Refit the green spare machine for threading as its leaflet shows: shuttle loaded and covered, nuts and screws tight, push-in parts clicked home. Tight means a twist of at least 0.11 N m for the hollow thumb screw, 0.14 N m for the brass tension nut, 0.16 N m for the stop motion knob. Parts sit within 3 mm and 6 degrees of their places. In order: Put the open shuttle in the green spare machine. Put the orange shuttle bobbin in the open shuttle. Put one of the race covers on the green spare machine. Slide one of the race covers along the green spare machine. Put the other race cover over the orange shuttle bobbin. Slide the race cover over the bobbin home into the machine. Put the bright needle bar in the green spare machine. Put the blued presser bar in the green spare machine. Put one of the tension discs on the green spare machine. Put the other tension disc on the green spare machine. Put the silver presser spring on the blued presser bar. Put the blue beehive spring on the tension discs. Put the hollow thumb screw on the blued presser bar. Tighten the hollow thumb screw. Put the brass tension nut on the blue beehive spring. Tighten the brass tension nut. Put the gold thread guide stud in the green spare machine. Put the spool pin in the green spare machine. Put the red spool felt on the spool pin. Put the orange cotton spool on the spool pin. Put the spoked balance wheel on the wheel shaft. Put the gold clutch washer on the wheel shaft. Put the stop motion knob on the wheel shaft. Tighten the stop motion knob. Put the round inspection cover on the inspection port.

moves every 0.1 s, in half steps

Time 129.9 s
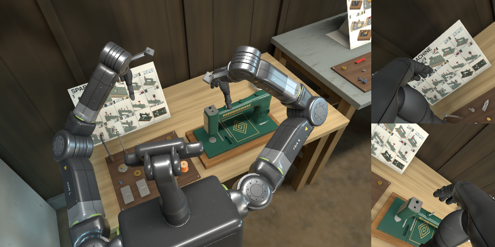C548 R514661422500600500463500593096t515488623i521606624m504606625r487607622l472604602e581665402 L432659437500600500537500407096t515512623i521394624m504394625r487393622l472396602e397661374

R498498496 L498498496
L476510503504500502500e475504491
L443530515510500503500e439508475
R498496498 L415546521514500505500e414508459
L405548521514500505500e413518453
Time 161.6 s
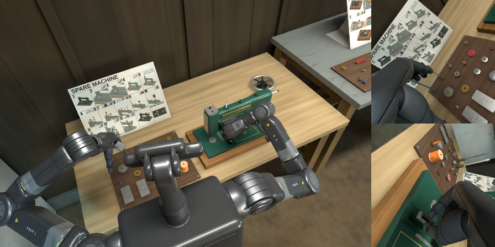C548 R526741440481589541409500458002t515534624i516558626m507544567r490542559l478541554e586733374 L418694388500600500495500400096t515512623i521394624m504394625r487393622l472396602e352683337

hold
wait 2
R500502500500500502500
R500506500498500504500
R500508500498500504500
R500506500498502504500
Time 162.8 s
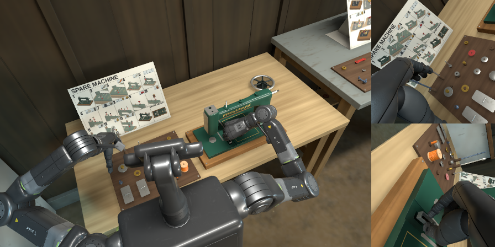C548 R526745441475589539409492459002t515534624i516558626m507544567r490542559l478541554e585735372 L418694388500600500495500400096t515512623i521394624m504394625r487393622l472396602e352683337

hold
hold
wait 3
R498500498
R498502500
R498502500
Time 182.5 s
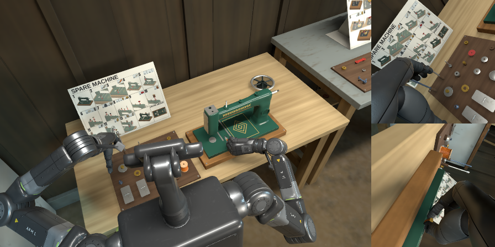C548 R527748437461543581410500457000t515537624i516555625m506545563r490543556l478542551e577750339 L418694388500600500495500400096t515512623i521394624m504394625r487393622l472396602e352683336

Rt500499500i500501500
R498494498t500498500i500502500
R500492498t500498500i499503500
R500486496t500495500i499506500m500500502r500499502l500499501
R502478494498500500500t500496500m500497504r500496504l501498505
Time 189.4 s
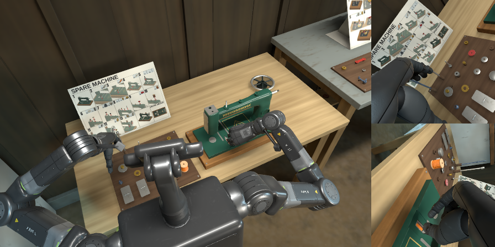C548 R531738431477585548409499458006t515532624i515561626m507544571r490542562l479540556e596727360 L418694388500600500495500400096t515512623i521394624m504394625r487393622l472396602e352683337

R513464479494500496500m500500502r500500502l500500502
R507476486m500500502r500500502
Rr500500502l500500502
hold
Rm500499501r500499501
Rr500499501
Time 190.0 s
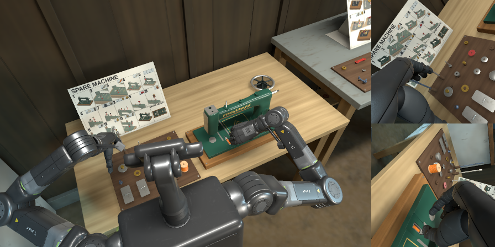C548 R533734428478586546409499458010t515529624i515564625m506543575r490540566l478539559e597725361 L418694388500600500495500400096t515512623i521394624m504394625r487393622l472396602e352683337

Rr500499501
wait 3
L496498498
L494498496 B500498500
L494498496 B500497500
L494500496 B500496500
L492500496 B500495500
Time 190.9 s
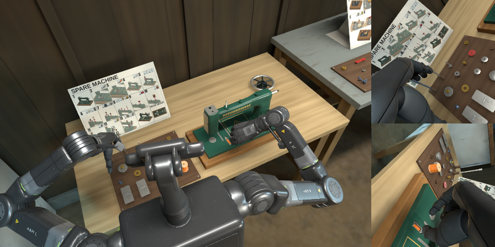C548 R534734428478586546409499458010t515529624i515564625m506543575r490540566l478539559e598725361 L418694388500600500495500400096t515512623i521394624m504394625r487393622l472396602e353683336

L488498495 B500494500
L488498495 B500494500
L486498493 B500493500
L483500491 B500492500
L481500491 B500491500
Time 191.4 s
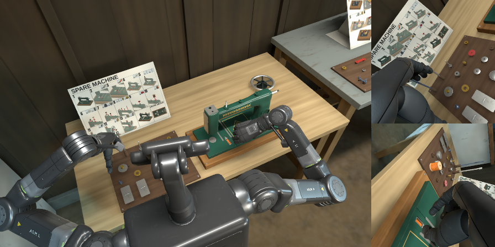C548 R537734430478586546409499458010t515529624i515564625m506543575r490540566l478539559e601725362 L418694388500600500494500400096t515512623i521394624m504394625r487393622l472396602e354684333

L480498493 B500490500
L479498491 B500489500
L479498491 B500489500
L477500489 B500488500
L473498489 B500487500
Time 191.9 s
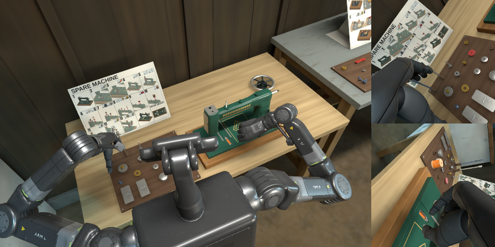C548 R542734432478586546409499458010t515529624i515564625m506543575r490540566l478539559e606725364 L417694388500600500495500400096t515512623i521394624m504394625r487393622l472396602e357685329

L473498489 B500486500
L473498489 B500486500
L473500489 B500486499
L471500488 B500485499
L467498488 B500484500
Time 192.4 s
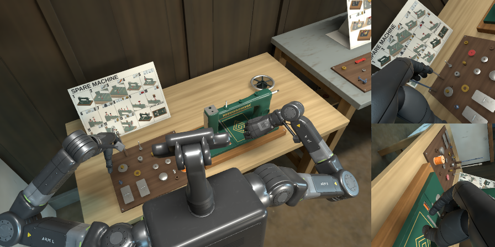C548 R549734434479586546409499458010t515529624i515564625m506543575r490540566l478539559e613725367 L418694388500600500494500400096t515512623i521394624m504394625r487393622l472396602e362686323

L469498488 B500484500
L469498488 B500483500
L469500488 B500483500
L467500486 B500483500
L465500486 B500483500
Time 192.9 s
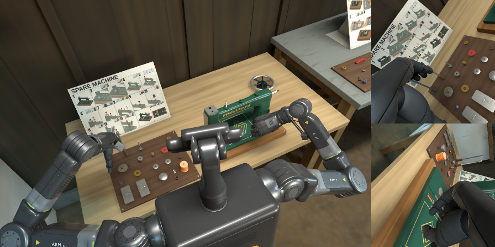C548 R557734438478586546409499458010t515529624i515564625m506543575r490540566l478539559e622725370 L418694388500600500494500400096t515512623i521394624m504394625r487393622l472396602e368687316

L465498486 B500482500
L465498486 B500481500
L467498488 B500482500
L467498488 B500482500
L465500486 B500482500
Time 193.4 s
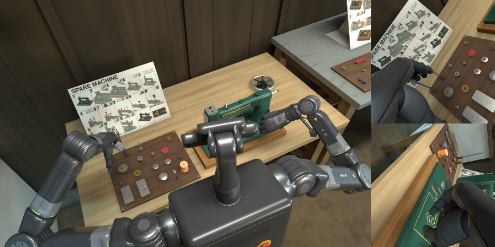C548 R566734441478586546409499458010t515529624i515564625m506543575r490540566l478539559e630725374 L418694388500600500494500400096t515512623i521394624m504394625r487393622l472396602e377686309

L465500486 B500482500
L465498486 B500482500
L465498486 B500482500
L467498488 B500482499
L467500488 B500482499
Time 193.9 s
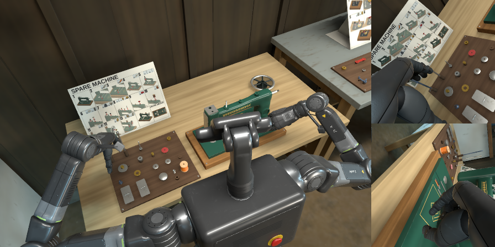C548 R574734444479586546409499458010t515529624i515564625m506543575r490540566l478539559e639725377 L417693388500600500494500400096t515512623i521394624m504394625r487393622l472396602e387684302

L467500488 B500482500
L467500488 B500483500
L467500488 B500483500
L469498490 B500484500
L469498490 B500484500
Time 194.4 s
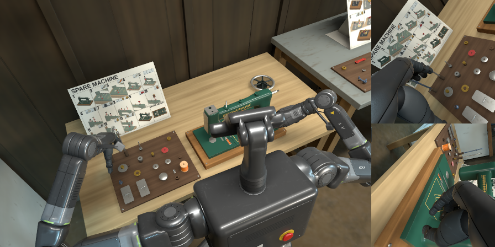C548 R582734447479586546409499459010t515529624i515564625m506543575r490540566l478539559e647725380 L418694388500600500494500400096t515512623i521394624m504394625r487393622l472396602e397682297

L471500490 B500485500
L471500490 B500485500
L473500489 B500486500
L475498489 B500487500
L475498491 B500487500
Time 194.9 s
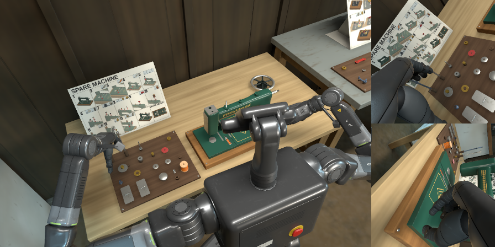C548 R590734450479586546409499459010t515529624i515564625m506543575r490540566l478539559e654725383 L418694388500600500494500400096t515512623i521394624m504394625r487393622l472396602e406680295

L475500491 B500487500
L478500493 B500488500
L482500493 B500490500
L482500493 B500490500
L482500493 B500491500
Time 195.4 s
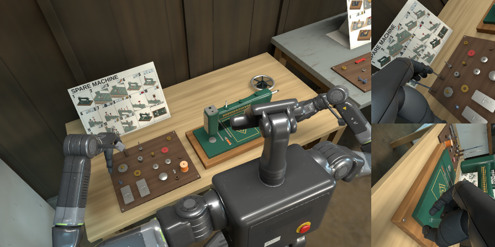C548 R596734453479586546409499459010t515529624i515564625m506543575r490540566l478539559e660725385 L418694388500600500494500400096t515512623i521394624m504394625r487393622l472396602e413678293

L484498495 B500492500
L486498497 B500493500
L486500497 B500493500
L488500497 B500494500
L492498498 B500495499
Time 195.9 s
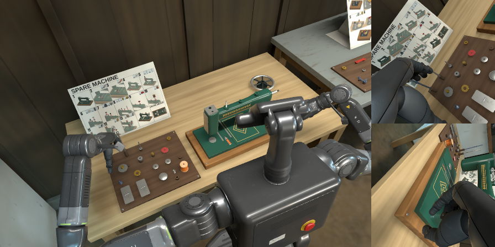C548 R599734454479586546409499459010t515529624i515564625m506543575r490540566l478539559e663725387 L418694388500600500494500400096t515512623i521394624m504394625r487393622l472396602e417677293

L494498498 B500496499
L494500498
B500498501
hold
hold
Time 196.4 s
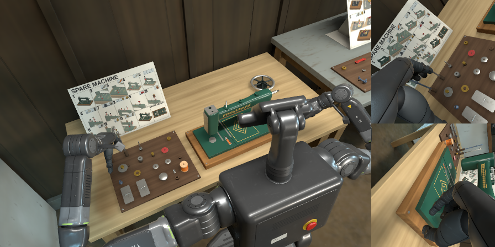C548 R600733454479586546409500459010t515529624i515564625m506543575r490540566l478539559e665725387 L418694388500600500494500400096t515512623i521394624m504394625r487393622l472396602e419677293

hold
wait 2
Lr500502501
Li501500500m501500500r500525500l501510505
Li502500500m502500500r501555484l504540505
Li502500500r502560458l507562484
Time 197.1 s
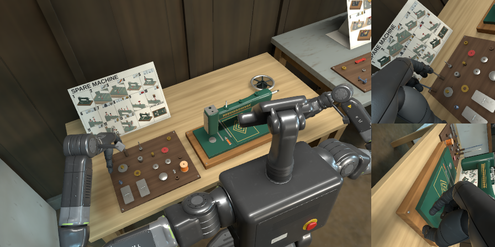C548 R600734454479586546409500459010t515529624i515564625m506543575r490540566l478539559e665725387 L418694388500600500494500400096t515512623i522395624m505394625r488421621l473410608e419677293

Lr502539446l506553457
Ll503525456
Ll500503472
Lr500500496l500499493
L502504500500504500500t500497501i501506501m500503500l501499496
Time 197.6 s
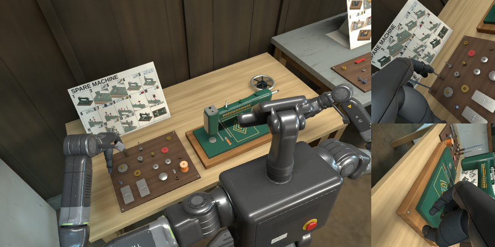C548 R600734454479586546409500459010t515529624i515564625m506543575r490540566l478539559e665725387 L418694388500600500494500400096t515512623i523395624m506394625r490460567l478461562e419677293

L508520498500516500500t500491501i501512501m500509500
L512538495500528500500t500489501i500514501m500512500
L514548497500534500500t500488500i500512500m500512500l500500499
L514550497500534500500t500489500i500511500m500512500
L514548497500534500500t500488500i500510500m500512500
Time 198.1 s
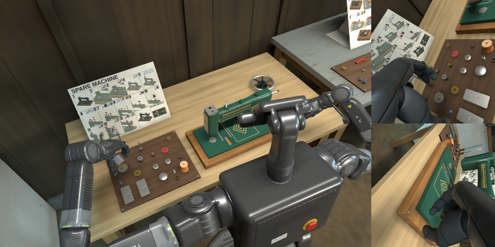C548 R600734454479586546409500459010t515529624i515564625m506543575r490540566l478539559e665725387 L421704387500600500469500405068t515496624i524415626m506411625r490460566l478461560e420676291

L514546495500536500500t500493500i500505500m500511500
L514548495500536500500t500495500i500504500m500505500
L514548497500534498500t500496500m500503500
L514548497500534498500t500494500i500504500m500502500r500500499
L516550497500536500500t500499500i500501500m500501500
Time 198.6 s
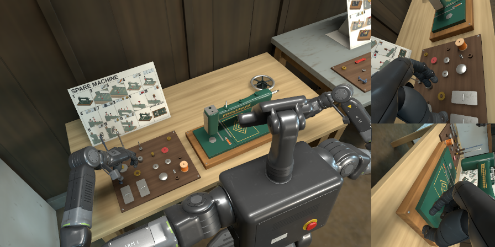C548 R600734454479586546409500459010t515529624i515564625m506543575r490540566l478539559e665725387 L425717386500600500441500419051t515487624i524421626m506420625r490460566l478461560e419677292

L516550497500536500500t500496500i500502500m500503500
L516548499500536500500t500501500i500499500m501500500
L516548497500534500500
L516548497500532500500t500501500i500498500
L514546497500524500500i500499500m500499500
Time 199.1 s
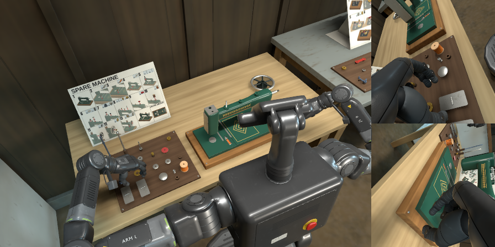C548 R600734454479586546409500459010t515529624i515564625m506543575r490540566l478539559e665725387 L430730385500600500419500441051t515487624i524420626m507420625r490460566l478461559e417680296

L510544499498518500500
L508544500498514500500
L508542500500514500500
L508540498500514500500
L510540497500514500500
